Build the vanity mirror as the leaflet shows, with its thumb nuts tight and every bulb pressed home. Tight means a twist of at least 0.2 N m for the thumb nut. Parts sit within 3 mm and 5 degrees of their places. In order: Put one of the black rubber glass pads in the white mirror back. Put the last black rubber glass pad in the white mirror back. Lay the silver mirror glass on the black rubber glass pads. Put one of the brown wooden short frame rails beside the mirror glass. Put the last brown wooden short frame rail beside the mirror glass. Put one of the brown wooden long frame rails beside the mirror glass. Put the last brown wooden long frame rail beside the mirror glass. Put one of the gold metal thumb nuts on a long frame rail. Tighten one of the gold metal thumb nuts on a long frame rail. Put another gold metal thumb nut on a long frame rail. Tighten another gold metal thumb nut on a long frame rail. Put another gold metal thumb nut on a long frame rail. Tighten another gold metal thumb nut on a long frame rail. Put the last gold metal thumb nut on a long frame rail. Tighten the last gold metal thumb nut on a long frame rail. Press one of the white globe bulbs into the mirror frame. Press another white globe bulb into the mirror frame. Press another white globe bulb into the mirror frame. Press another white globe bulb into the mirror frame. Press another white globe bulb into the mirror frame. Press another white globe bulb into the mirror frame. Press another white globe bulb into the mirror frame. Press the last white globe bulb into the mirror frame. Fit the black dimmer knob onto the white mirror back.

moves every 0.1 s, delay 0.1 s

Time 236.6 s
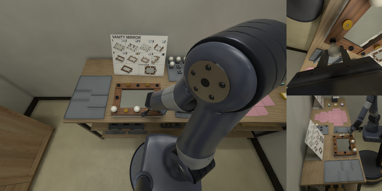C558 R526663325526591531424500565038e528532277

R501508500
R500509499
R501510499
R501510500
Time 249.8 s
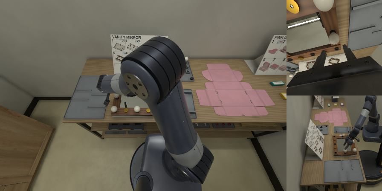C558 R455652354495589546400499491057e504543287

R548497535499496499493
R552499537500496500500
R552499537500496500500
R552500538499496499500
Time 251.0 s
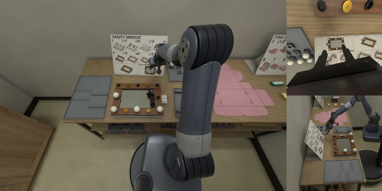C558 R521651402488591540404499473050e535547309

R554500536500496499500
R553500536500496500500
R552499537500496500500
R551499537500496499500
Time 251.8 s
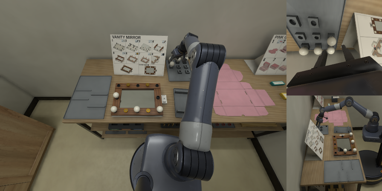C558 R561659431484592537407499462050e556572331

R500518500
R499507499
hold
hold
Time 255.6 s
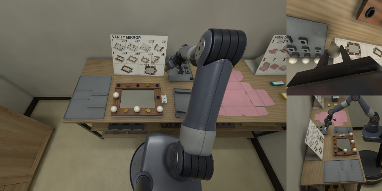C558 R544658401479591535414501448038e550553316

R475500438499492500500
R476500438500492500500
R476500440500492500500
R476500443499492500500
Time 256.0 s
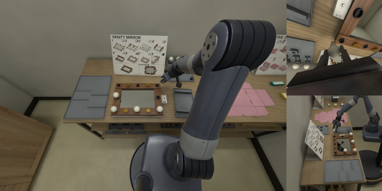C558 R533658374476591533421501439038e545541301

R477502448499493500500
R483506460
R490509475499498500500
R496507489
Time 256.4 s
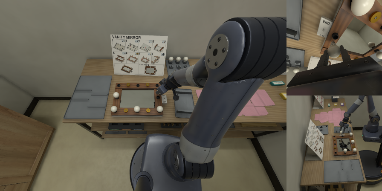C558 R525660354474592530426501433038e542535290

hold
hold
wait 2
R500499499
R500501499501500501500
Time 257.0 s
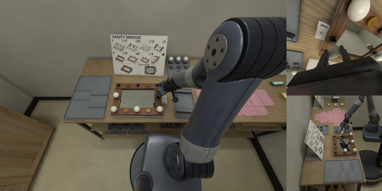C558 R524661352474592529426501432038e541535291

R499505498
R499508498500500501500
R499507498
R500507499
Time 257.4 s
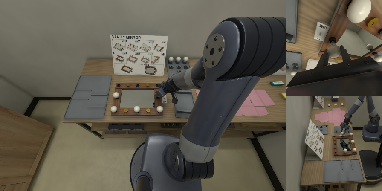C558 R524663352473591530426500432038e541536292

R500508499
R500510499
R500510499
R500508499
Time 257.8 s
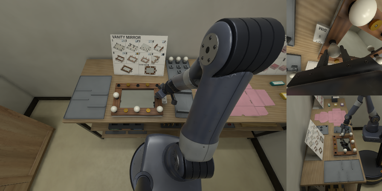C558 R524667352473591530426500432038e541538296

R500506499
R500505499
R500503499
R500502499
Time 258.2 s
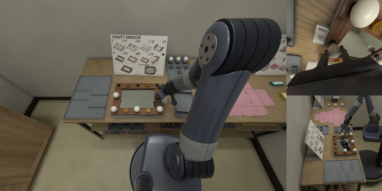C558 R524667352472591531426500432038e541538297

hold
hold
R500502499499500500519
hold
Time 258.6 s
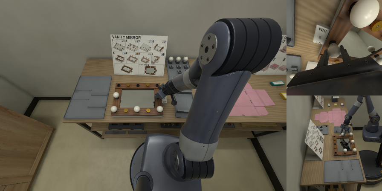C558 R524667352473591531426500432038e541538296

R500501500
hold
hold
hold
R500493499
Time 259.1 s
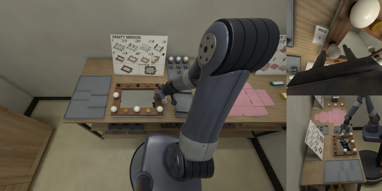C558 R524668352473591530426500432057e541538297

R500481499
R506473507501502501500
R514472523502506501500
R522478540503511501493
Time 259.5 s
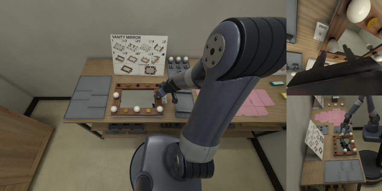C558 R524661353472591531426500433057e542535291

R528490552504515501500
R532497558505516501500
R533498559506516502500
R534498559506517502500
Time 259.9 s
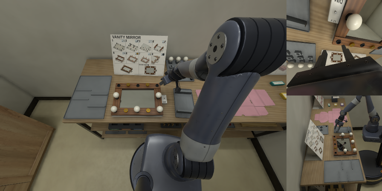C558 R536655374478589540414502450050e545538296

R534499559506517501500
R533498559506516501500
R532496559506517501500
R532496558506517501500
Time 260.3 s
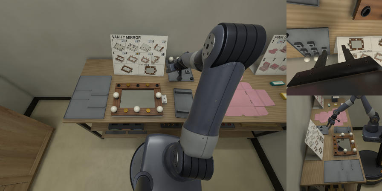C558 R550655400487585552404503472050e550547309

R533498557506517501500
R533499556506516501500
R533498558506517502500
R530504552505515502500
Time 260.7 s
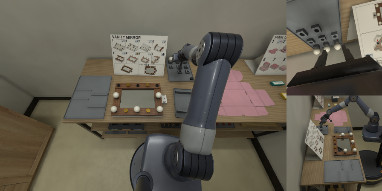C558 R564654426500580560400502498050e553559322

R525518542504512501500
R517526528504509500500
R506527511
R500518501
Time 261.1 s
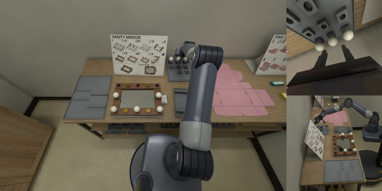C558 R575661445510577563401499517050e556577333

R499508499
hold
hold
hold
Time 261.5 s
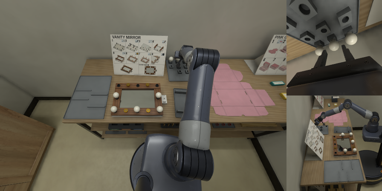C558 R575666445511576564402499517050e556580335

R502509506
R504518513499500500500
R504520514
R503514511
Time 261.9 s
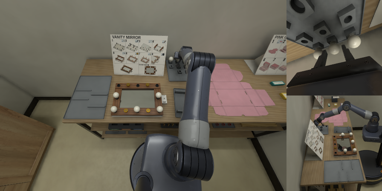C558 R576671449511577563402500517050e557586337

R502508505
R501502501
hold
R500499499500500500460
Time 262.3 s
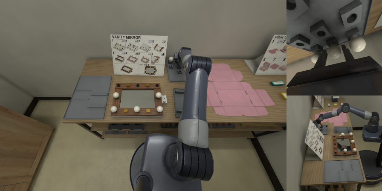C558 R577674452511577563402500517050e557592340

R500499499500500500460
R500499499500500500460
R500499499500500500460
hold
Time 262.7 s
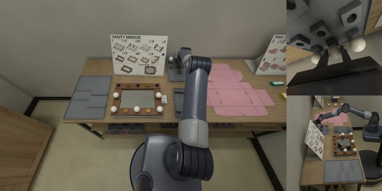C558 R577674452511577563402500517038e557592340

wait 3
R500489499
R499478499
R498465499
R496457498
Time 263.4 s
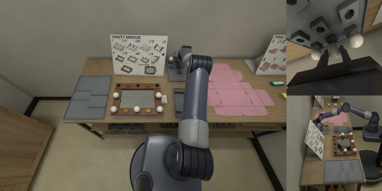C558 R577670452511577563402500517038e557589339

R495446496
R494438495
R492436494
R488438492
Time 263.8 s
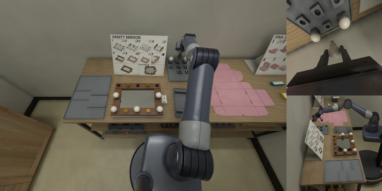C558 R575647451511577563402500517038e555577334

R476451483
R462466474
R451481469
R445492467
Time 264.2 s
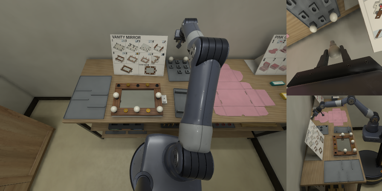C558 R564626444511577563402500517038e549562325

R446500466
R447501465
R445500465
R443499466
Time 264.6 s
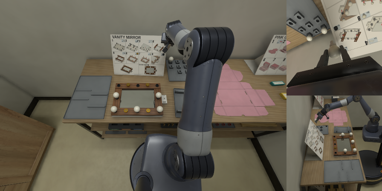C558 R540624429511577563402500517038e539549313

R442500466
R443501466
R442500466
R443498468
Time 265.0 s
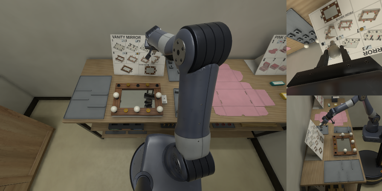C558 R514625414511577563402500517038e529544303

R444498469
R445498468
R446500467
R447503465
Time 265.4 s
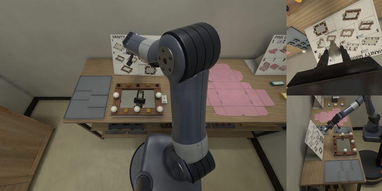C558 R489624401511577563402500518038e519542297

R450516468
R455531472
R463546477
R471553482
